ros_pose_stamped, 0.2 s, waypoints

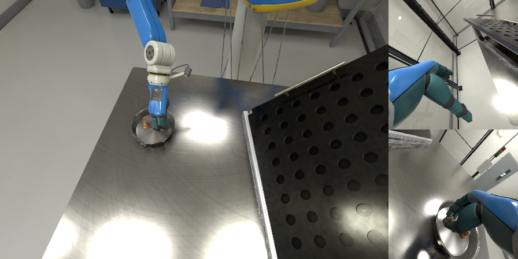R 413 -557 40, 11 -5 -99, 90 -42 12, 11, tips 15 33 124, 24 58 125, 6 61 125. L 558 213 370, 0 0 -100, -100 0 0, 96, tips 15 12 123, 21 -106 124, 4 -106 125. Base. Camera 811 -548 640, -50 13 -86, 26 96 -1
right_pose: {position: {x: 0.4130, y: -0.5568, z: 0.0401}, orientation: {x: 0.843, y: 0.535, z: 0.034, w: 0.052}}
right_gripper: {position: 0.0112}
right_thumb: {thumb_x: 0.0149, thumb_y: 0.0330, thumb_z: 0.1240}
right_index: {index_x: 0.0240, index_y: 0.0576, index_z: 0.1254}
right_middle: {middle_x: 0.0060, middle_y: 0.0608, middle_z: 0.1253}
left_pose: {position: {x: 0.5585, y: 0.2131, z: 0.3699}, orientation: {x: 0.707, y: -0.707, z: -0.001, w: 0.001}}
left_gripper: {position: 0.0960}
left_thumb: {thumb_x: 0.0151, thumb_y: 0.0119, thumb_z: 0.1231}
left_index: {index_x: 0.0212, index_y: -0.1056, index_z: 0.1243}
left_middle: {middle_x: 0.0040, middle_y: -0.1062, middle_z: 0.1253}
base: {forward: 0.0000, left: 0.0000, turn_left: 0.000}

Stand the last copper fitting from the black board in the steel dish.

right_pose: {position: {x: 0.4129, y: -0.5566, z: 0.0433}, orientation: {x: 0.843, y: 0.535, z: 0.034, w: 0.052}}
right_gripper: {position: 0.0244}
right_thumb: {thumb_x: 0.0150, thumb_y: 0.0277, thumb_z: 0.1241}
right_index: {index_x: 0.0240, index_y: 0.0676, index_z: 0.1254}
right_middle: {middle_x: 0.0060, middle_y: 0.0667, middle_z: 0.1253}
left_pose: {position: {x: 0.5583, y: 0.2126, z: 0.3703}, orientation: {x: 0.707, y: -0.707, z: -0.001, w: 0.001}}
